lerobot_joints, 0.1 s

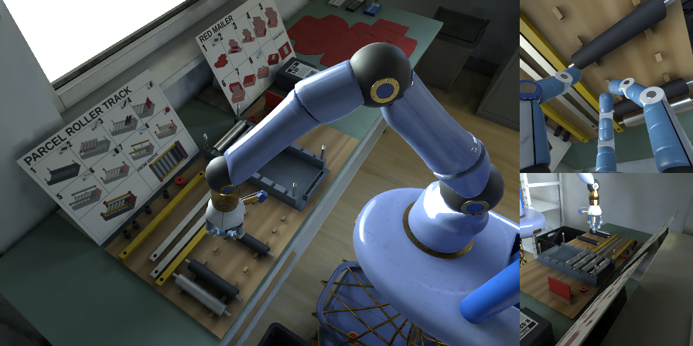R joints -23 40 15 98 -20 41 -68, 488 267 99, 9 -2 -100, -45 89 -6, 28, tips 0 -42 147, 10 6 147, -10 6 147. Torso joints 520. Base. Camera 172 580 900, 34 -50 -79, -83 -56 0
{"j1.pos": -23.0, "j2.pos": 39.7, "j3.pos": 14.7, "j4.pos": 97.8, "j5.pos": -19.9, "j6.pos": 41.5, "j7.pos": -68.1, "grip.pos": 20, "thumb_x.pos": 0.0, "thumb_y.pos": -42.4, "thumb_z.pos": 146.7, "index_x.pos": 10.3, "index_y.pos": 6.1, "index_z.pos": 146.8, "middle_x.pos": -9.9, "middle_y.pos": 5.5, "middle_z.pos": 146.5, "t1.pos": 520.4, "forward.pos": 0.0, "left.pos": 0.0, "turn_left.pos": 0.0}

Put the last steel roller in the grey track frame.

{"j1.pos": -30.2, "j2.pos": 44.6, "j3.pos": 12.5, "j4.pos": 88.2, "j5.pos": -14.4, "j6.pos": 47.6, "j7.pos": -51.9, "grip.pos": 20, "thumb_x.pos": 0.0, "thumb_y.pos": -42.9, "thumb_z.pos": 146.3, "index_x.pos": 9.7, "index_y.pos": 5.6, "index_z.pos": 146.4, "middle_x.pos": -9.9, "middle_y.pos": 5.7, "middle_z.pos": 146.5, "t1.pos": 520.4, "forward.pos": 0.1, "left.pos": 0.2, "turn_left.pos": 0.0}
